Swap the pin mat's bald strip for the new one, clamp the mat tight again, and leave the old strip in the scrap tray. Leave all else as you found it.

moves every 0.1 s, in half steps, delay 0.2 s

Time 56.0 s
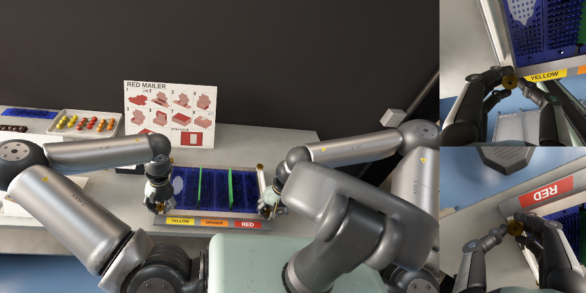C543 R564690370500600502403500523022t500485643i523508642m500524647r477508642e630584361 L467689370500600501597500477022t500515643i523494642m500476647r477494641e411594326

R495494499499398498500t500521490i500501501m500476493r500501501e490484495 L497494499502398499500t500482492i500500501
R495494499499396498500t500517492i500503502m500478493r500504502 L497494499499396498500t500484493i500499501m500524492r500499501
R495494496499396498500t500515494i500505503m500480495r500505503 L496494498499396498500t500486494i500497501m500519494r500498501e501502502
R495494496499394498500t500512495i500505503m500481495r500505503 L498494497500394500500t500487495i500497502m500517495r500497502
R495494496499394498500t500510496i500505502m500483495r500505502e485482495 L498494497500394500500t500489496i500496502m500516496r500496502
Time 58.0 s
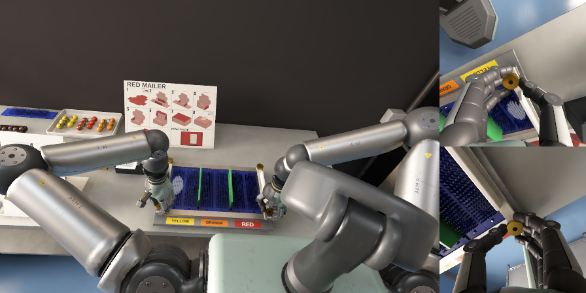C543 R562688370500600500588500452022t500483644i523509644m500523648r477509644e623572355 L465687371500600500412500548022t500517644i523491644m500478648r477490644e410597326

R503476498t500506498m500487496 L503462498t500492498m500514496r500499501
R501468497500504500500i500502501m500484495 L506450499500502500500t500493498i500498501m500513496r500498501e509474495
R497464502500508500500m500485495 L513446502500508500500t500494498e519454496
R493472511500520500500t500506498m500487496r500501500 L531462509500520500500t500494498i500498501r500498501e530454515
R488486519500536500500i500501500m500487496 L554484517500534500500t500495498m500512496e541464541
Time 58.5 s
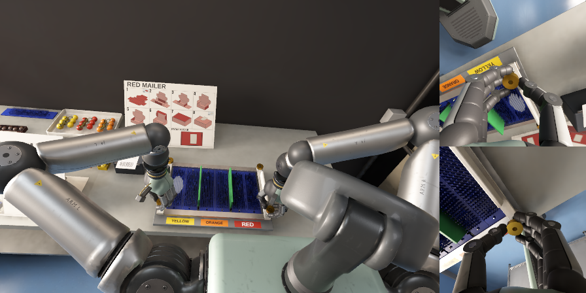C543 R562683371500600500586500450023t500482645i523511645m500523648r477511645e624570353 L466679371500600500413500550023t500518645i523490645m500477648r477489645e411594325

R481494527500550500500m500485495 L575496525500550500500t500496499i500498501r500498501e556464559
R478498534500558500500t500507498 L590498530500560500500i500498500m500511497
R475498536500566500500t500508497 L598498532500566500500m500513496r500499500
R473498537503568501500t500509497i500499500m500485495r500499500 L600498531500568500500
R475498536503566501500 L600496531501566497500
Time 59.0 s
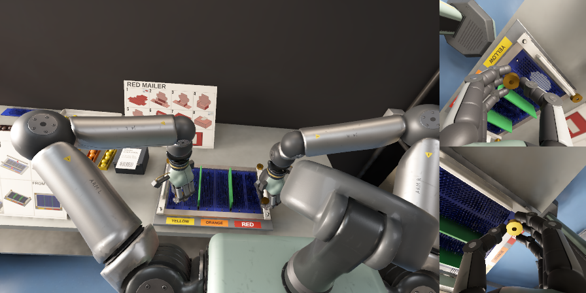C543 R557680378500600499558499419023t500482645i523512645m500522647r477512645e621570355 L484676377500600500442500581024t500519645i523488646m500478648r477487646e424582336

R476500530501560502500e474516515 L592498529501560497500t500493498
R482506525501548502500 L572506522502548499500t500492497i500501500r500501500
R487516517500536500500 L552514513502536499500
R492524510500520500500t500508498m500486496 L527526507502520499500
R497530502t500507498i500501500m500487496r500501500 L510538501
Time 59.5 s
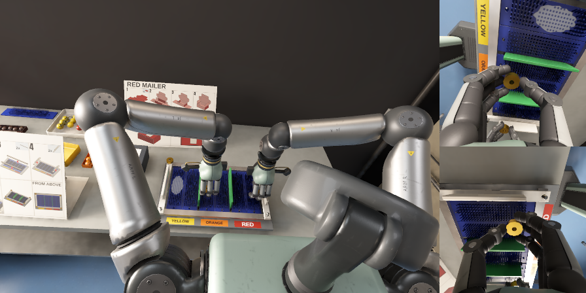C543 R550682387500600500507500400023t500482645i523511645m500522647r477511645e614575360 L508677385499600500493500600023t500519645i523487645m500479648r477487646e445578351

R500530500 L502542499
R501528497502500499500t500506498m500488496 L501542497500500500500t500493498m500511497
R501524497 L501536497
R501520497m500486496 L501530497
R501510497t500507498 L501518497
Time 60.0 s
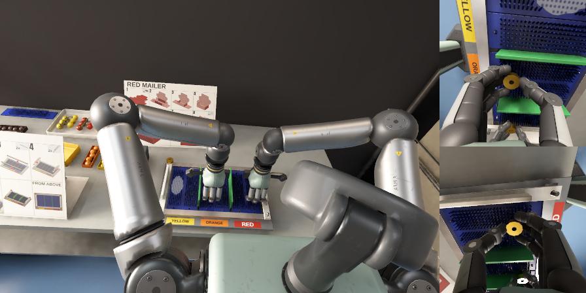C543 R549690388500600500501500400023t500481645i523512645m500522647r477512645e612581364 L510687386500600500499500600023t500519645i523488645m500478648r477488646e449583357

R502502499 Lt500494498i500499500r500499500
Lm500511497
Lt500495498
R501498497t500506498m500490497 Lt500496499m500508498
R501498497500502500500t500502499m500497499 Lt500498499m500503499
Rt500499500m500501500 L499500498500498500500t500500499m500499500
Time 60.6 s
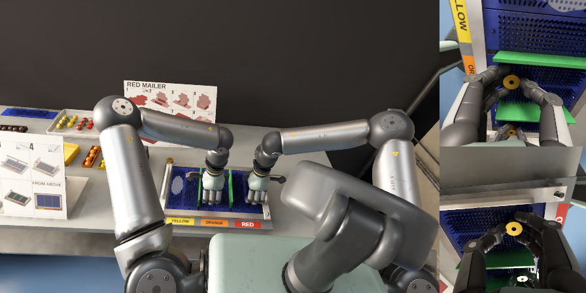C543 R549692388500600500501500400023t500481645i523512645m500522647r477512645e612582365 L510691386500600500499500600024t500519645i523487645m500478648r477487646e449586358

R501498497500502500500i500501500r500501500 L499500498500496500500t500501500
R501494497500502500500t500499500i500502500m500501500r500502500 L501498497i500499500m500499500r500499500
R501480497t500499500 L501490497500502500500t500501500i500498500m500498500r500498500
R502462499t500497500i500504500m500503500r500504500 L501478497t500503500i500496500m500496500r500496500
R502446503501512502500t500493500i500508501m500505500r500509501 L501464497t500506500i500491501m500494500r500491501
